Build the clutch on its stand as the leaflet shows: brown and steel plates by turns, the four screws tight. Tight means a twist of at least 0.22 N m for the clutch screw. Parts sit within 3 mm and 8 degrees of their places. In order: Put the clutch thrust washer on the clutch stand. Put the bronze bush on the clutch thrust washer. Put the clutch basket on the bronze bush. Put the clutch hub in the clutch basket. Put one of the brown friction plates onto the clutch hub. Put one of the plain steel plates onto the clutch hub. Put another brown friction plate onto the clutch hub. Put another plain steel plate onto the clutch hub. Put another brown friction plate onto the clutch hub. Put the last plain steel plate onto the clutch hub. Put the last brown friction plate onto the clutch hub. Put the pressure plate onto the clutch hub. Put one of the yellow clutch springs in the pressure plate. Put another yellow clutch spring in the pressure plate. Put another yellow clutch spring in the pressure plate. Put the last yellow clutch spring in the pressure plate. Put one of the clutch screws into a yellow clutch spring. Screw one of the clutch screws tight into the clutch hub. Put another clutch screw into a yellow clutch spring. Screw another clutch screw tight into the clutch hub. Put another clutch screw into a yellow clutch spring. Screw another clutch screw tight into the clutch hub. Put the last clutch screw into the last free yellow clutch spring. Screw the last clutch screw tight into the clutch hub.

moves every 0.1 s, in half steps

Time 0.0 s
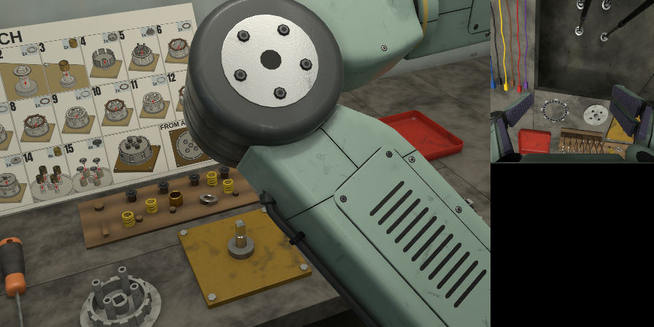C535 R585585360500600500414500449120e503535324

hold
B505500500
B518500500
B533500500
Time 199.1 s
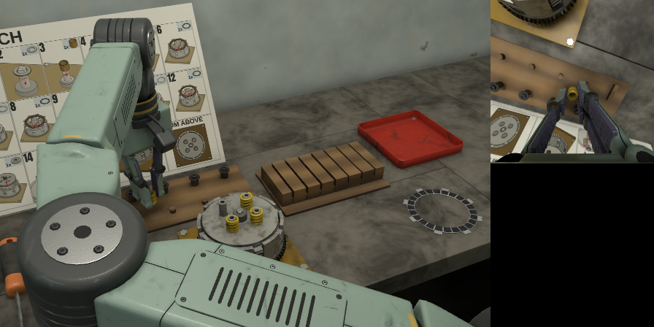C535 R460619408500600500424500435017e469570319

R520442486500508500500
R529440478500512500500
R537440472498514499500
R543442466498516499500
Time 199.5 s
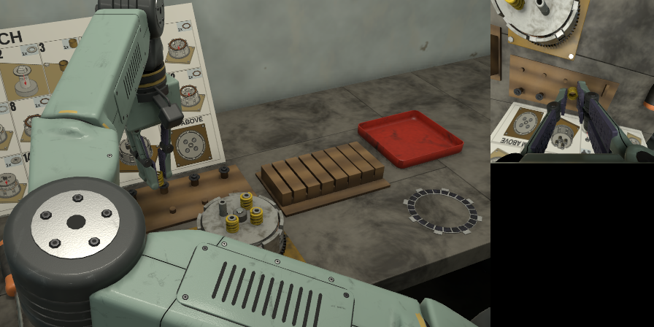C535 R466606403499600501419500441017e469564315

R550452464498518499500
R558468460501518498500
R561480457499518497500
R564488454499518497500
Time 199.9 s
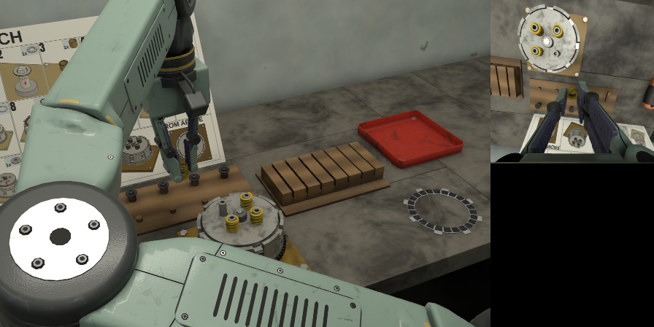C535 R478598395500600501412500453017e469561308

R561494457498516499500
R553502463498512499500
R539508471499510497500e499498478
R525512481
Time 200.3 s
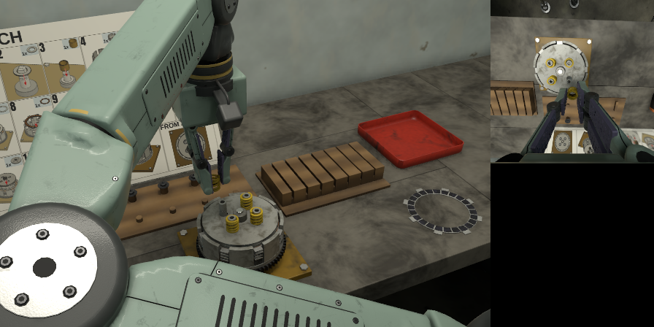C535 R489598387499600500408500462017e469560302

R514514490
R508514496
R503510499
R501504498
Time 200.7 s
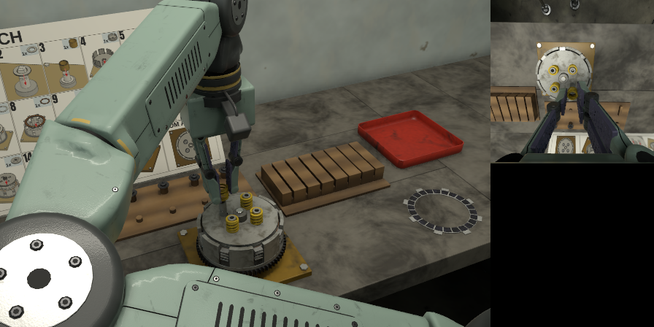C535 R491601385500600500407500462017e469561301

R501502498500502500500
R500500500
hold
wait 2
R500502500
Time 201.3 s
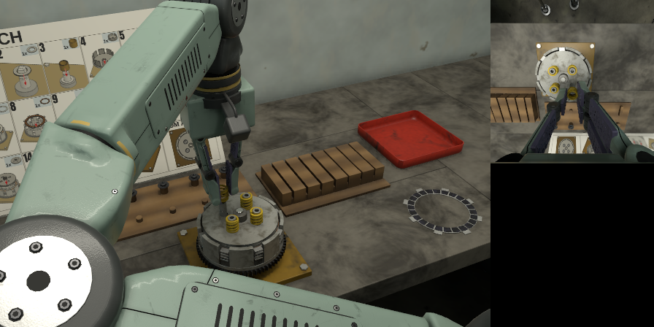C535 R491601385500600500407500463017e468561301

R500504500
R500508500
R500510500
R500510500
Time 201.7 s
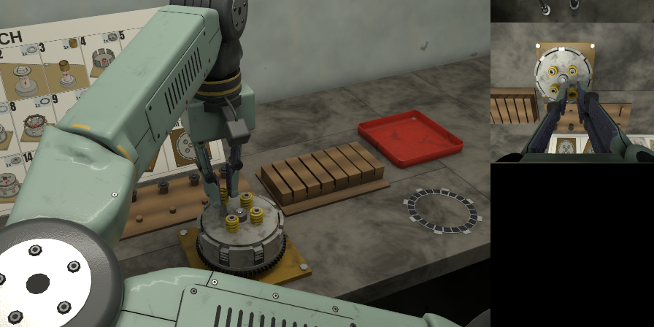C535 R491602385500600500407500463017e468562300

R500510500
R499510502
R501510503
R502510501
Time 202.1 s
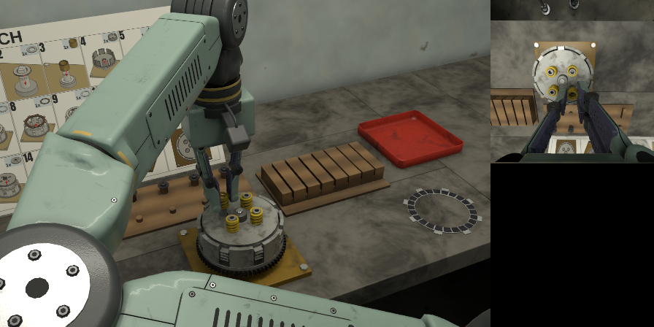C535 R491604385500600500407500463017e468563301

R501510498
R501508498
R500504500
hold
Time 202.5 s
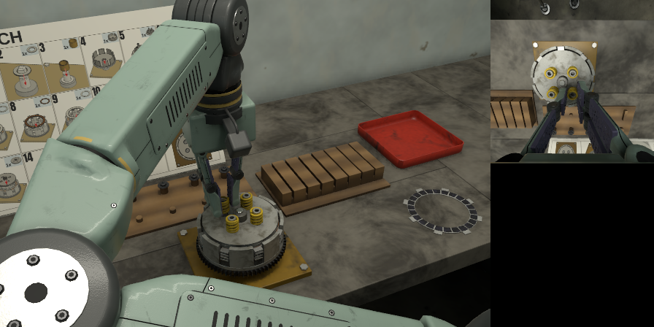C535 R491606385500600500407500463017e468564300

hold
R500500500500500500506
hold
hold
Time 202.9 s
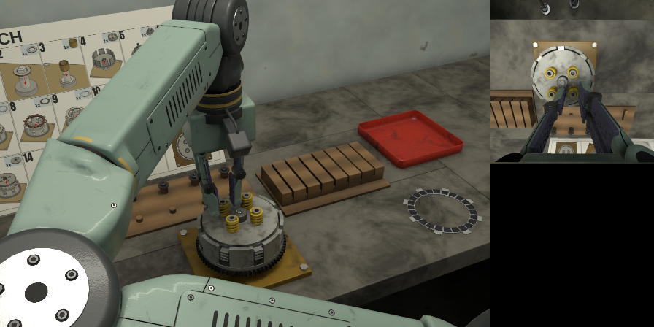C535 R491606385500600500407500463023e468564300

hold
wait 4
R499490502500498500500
R497482503500496500504
R492478506500490500500
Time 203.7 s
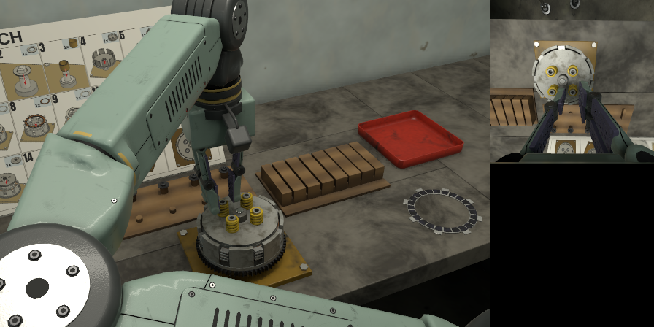C535 R491604386500600500408500462023e468563301

R489480509500484500500
R483488513500478500497
R477494518500472500500
R473500518500468500500
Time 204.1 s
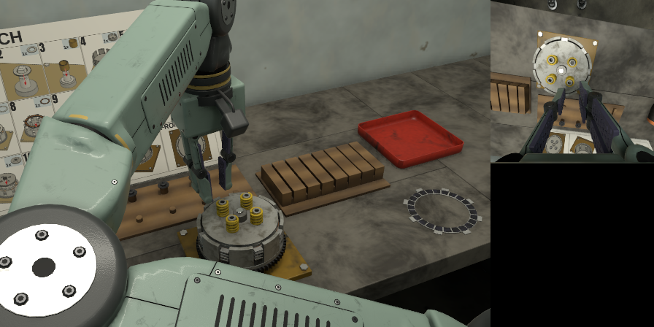C535 R487601388500600500415500447025e469560303

R473500518501468503500
R475500519501468503500
R475500517500468500503
R473502518500466500500
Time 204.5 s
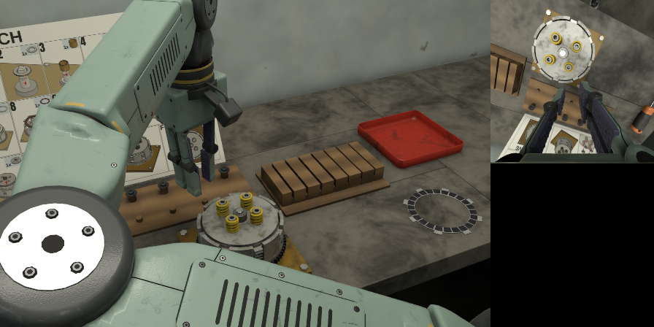C535 R482601392500600500430500428026e469559305

R472502520500466500503
R472502520500468500500
R472502520502468501500
R472502520502466501500
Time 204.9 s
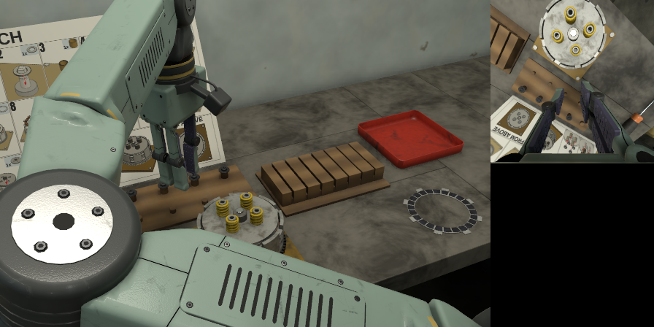C535 R476602397500600500450500414029e470558308

R472500520501468503500
R472502520499468502500
R470506520500468500500
R467512523500468500500
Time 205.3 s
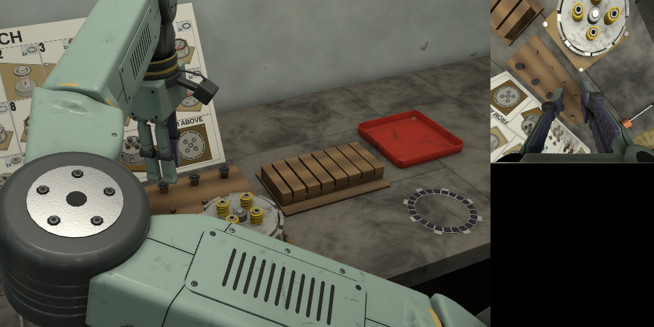C535 R469602401500600500473500404029e471557312

R461518527502468501500
R458526530502468501500
R455530533500468500500
R452532535499468502500
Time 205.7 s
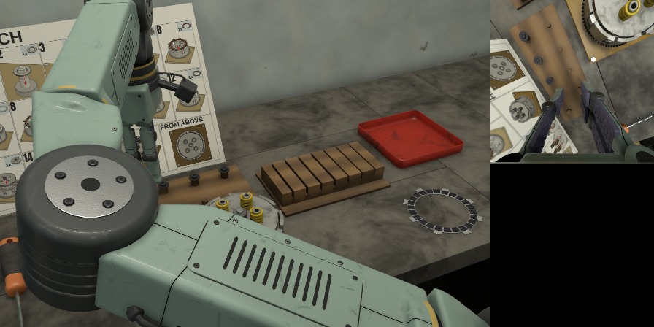C535 R461607407501600500496500400029e471560319

R455536533501468503500
R461536529502474501500
R467534523502480501500
R477534518501488503500
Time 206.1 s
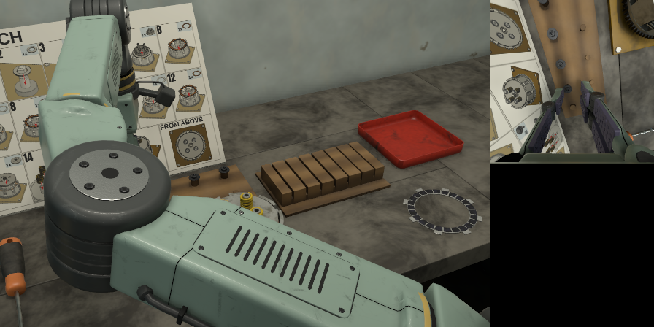C535 R452615414500600500516500401029e472564326

R486532510499494502500
R492524504
R497516501
R499508502
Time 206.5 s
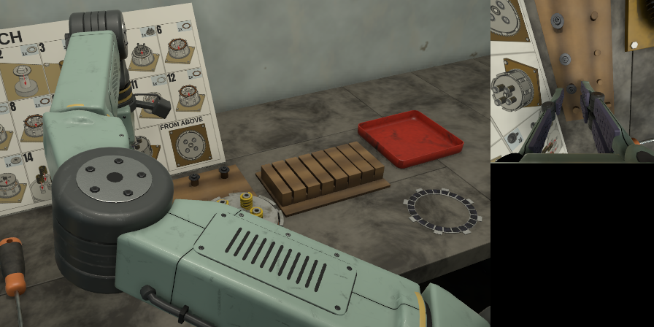C535 R450620415500600499519499402029e472567328

hold
hold
hold
R500502500
R500508500
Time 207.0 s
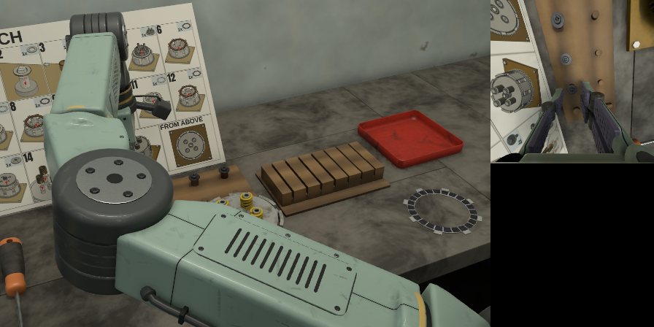C535 R450621415500600500519500402029e472567328

R502512501
R502512501502500501500
R501510503
R499510502
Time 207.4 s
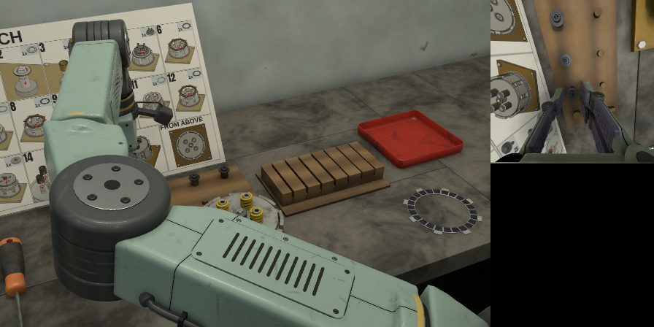C535 R450623416499600500519501402029e472568328

R499512502
R499508502
hold
hold
hold
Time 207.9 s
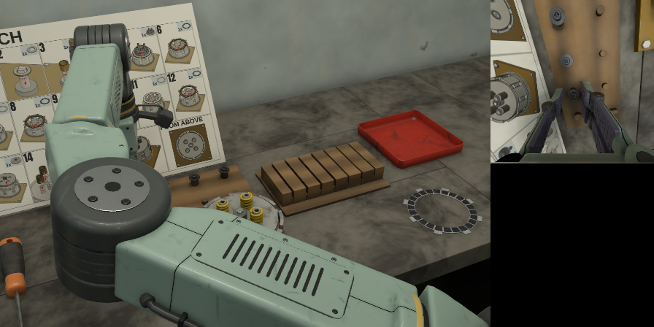C535 R450625416499600500519501402029e472569328

R500500500501500498485
hold
hold
hold
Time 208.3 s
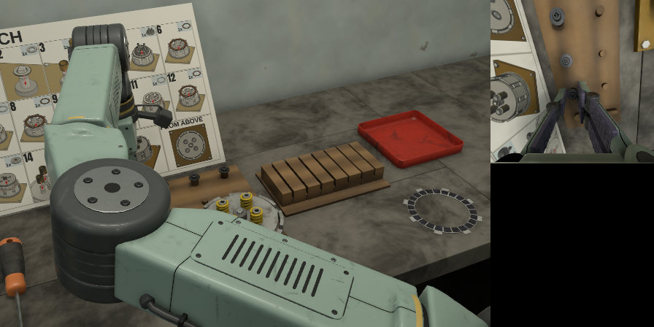C535 R450625416500600501519501402018e472569328

hold
hold
R500500500500502500494
hold
